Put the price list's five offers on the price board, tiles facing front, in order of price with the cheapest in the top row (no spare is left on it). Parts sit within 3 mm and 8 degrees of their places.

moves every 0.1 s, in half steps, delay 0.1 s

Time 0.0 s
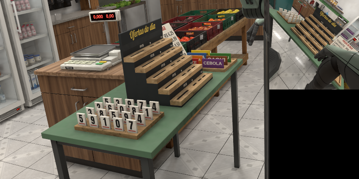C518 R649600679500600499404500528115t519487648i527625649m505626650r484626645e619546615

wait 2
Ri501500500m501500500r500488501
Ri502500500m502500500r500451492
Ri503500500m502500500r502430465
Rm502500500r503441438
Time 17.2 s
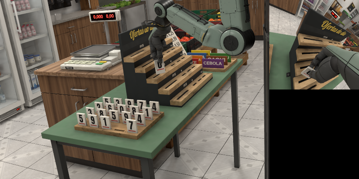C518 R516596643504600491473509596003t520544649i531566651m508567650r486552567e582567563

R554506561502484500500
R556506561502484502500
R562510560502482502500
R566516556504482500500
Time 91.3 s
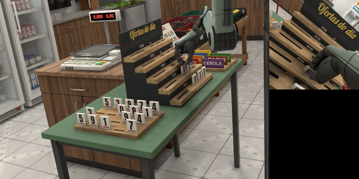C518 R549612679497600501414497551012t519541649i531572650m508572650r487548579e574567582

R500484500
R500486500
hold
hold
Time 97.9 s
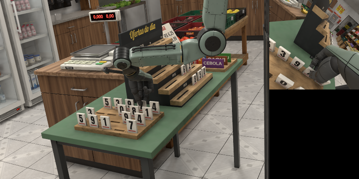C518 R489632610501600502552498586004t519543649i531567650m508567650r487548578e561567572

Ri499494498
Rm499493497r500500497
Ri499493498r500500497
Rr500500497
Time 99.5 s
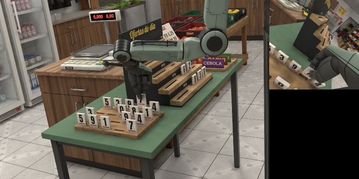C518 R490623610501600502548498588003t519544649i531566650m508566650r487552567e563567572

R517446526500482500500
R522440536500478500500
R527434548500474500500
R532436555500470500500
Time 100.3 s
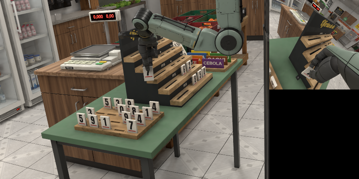C518 R503597633500600501507499600003t519544649i531566650m508566650r487552567e579568569

R541482566502468500500
R539490566504470502500
R537496565504472502500
R537500565502474502500
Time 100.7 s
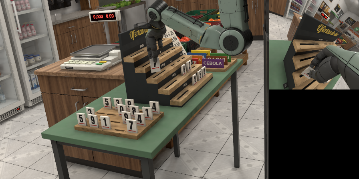C518 R512594648499600502484498599003t519544649i531566650m508566650r487552567e582567564

R537502567502474502500
R535504569502474500500
R537504571502472500500
R541506570502472502500
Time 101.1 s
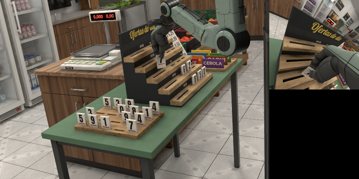C518 R520595663498600501463498593003t519544649i531566650m508566650r487552567e577568565

R544508572502470502500
R544506576502468500500
R544504580502468500500
R544502580500468500500
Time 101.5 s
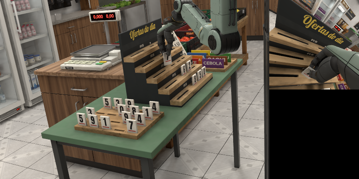C518 R529596679497600502442497582003t519544649i531566650m508566650r487552567e572568577

R544502578500468500500
R544502572500470500500
R539504564500474500500
R532504553502478500500
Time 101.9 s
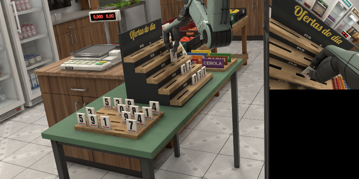C518 R538597695496600500425497566003t519544649i531566650m508566650r487552567e572565596

R524506542502480500500
R517506530500484500500
R512506521500488500500
R507506511500492500500
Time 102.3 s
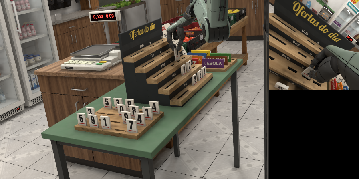C518 R542599703496600500417497556003t519544649i531566650m508566650r487552567e573562605

R504504504500494500500
R500502500
hold
hold
hold
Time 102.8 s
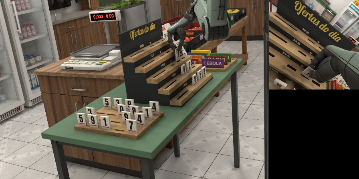C518 R542599703496600500416497553003t519544649i531566650m508566650r487552567e573561607

R500502500502500500500
R500504500502498500500
R500504500502496498500
R502504500
hold
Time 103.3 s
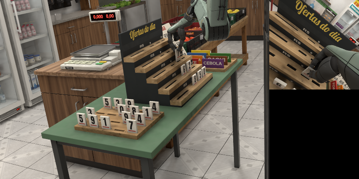C518 R543600704497600501415497552003t519544649i531566650m508566650r487552567e573562607

hold
R500500500
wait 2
R500500500502500500500
hold
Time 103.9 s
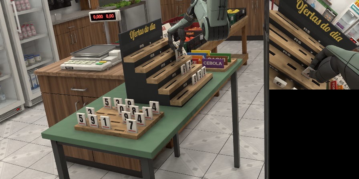C518 R543600704497600502415496552003t519544649i531566650m508566650r487552567e573562606

hold
R500502500
R500506500
R500506500t502513496i498493497m499495498
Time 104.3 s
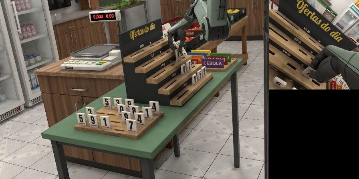C518 R543601704497600502415496552003t519544649i531566650m508566650r487552567e573562606

R500506500
R502506500
hold
hold
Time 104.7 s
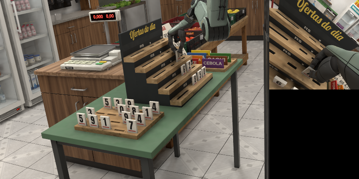C518 R543602704497600502415496552003t519544649i531566650m508566650r487552567e573562606

hold
Rt501507498i499497499m500497499
Rt501500500i500499500m500499500
Rt500499500i500501500m500501500
hold
Rt500500499i500501500m500501500
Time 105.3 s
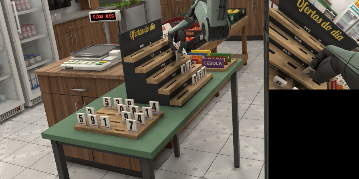C518 R543602704497600502415496552006t519542649i531567650m508567650r487552567e573562606

Rt500499500i500501500m500502500
Rt500498500i500503500m500503500
Rt500498500i500502500
Rt500499500i500502500r500498504
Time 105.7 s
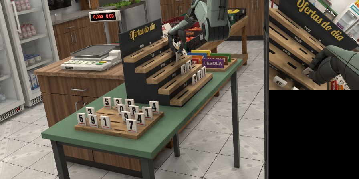C518 R543602704497600502415496552010t519541649i531569650m508570650r487552567e573562606

Rt500501500r500499506
Rt500501500r500499506
R498496498r500499507
R498490498
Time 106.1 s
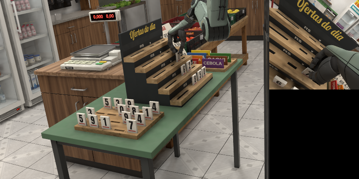C518 R543602704497600502415496552011t519541649i531571650m508571650r487550574e573562606

R500486498r500498505
R502482500
R502480500
R502484500
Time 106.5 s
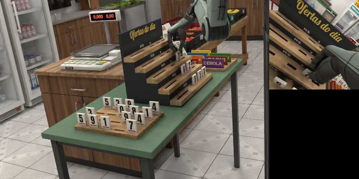C518 R543599703497600502415496552011t519541649i531571650m508571650r487548580e573562606

hold
hold
hold
R498496500
R500482500e500482502
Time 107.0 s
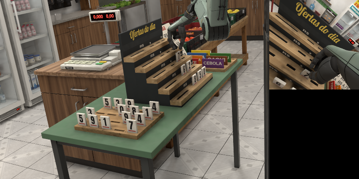C518 R543597703497600502415496552011t519541649i531571650m508571650r487548580e573561607

R500466500e500464502
R500456500e500456502
R500458498e500458500
R500468500e500464500
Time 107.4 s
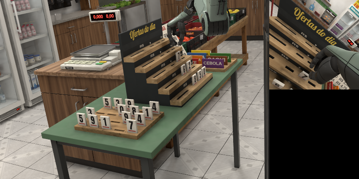C518 R543589703497600502415496552011t519541649i531571650m508571650r487548580e573553607

R500484500e500480500
hold
hold
hold
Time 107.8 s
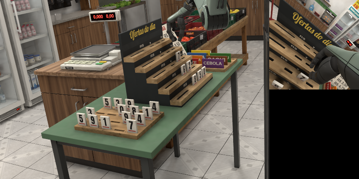C518 R543586703497600502415496552011t519541649i531571650m508571650r487548580e573550607

hold
R500498498500502502500t500498500i500503500m500503500
R498498496500506502500t500494500i500506500m500506500
R495498490500510500500t500492500i500508500m500508500
R492500485500512498500i500506500
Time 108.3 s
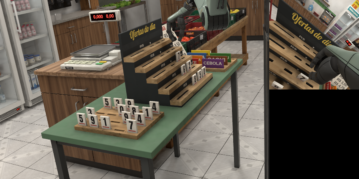C518 R543586703496600502416496554018t519537649i531575650m508575650r487548580e573551605

R490502477500516498500
R485506467500520498500
R477508454500522498500
R470510445500526498500
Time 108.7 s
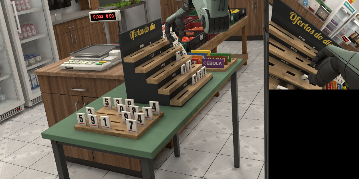C518 R540587697498600502424497565027t519533649i531579650m508579650r487548580e572554594

R465512437500530498500
R461514432500532498500
R459516430500532498500
R459518430500532496500
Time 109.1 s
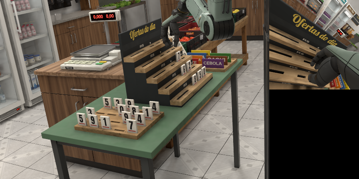C518 R532590683500600502441498581027t519533649i531579650m508579650r487548580e572557577

R459518430498532496500
R457516432498532498500
R455514432498532498500
R457514434498532498500
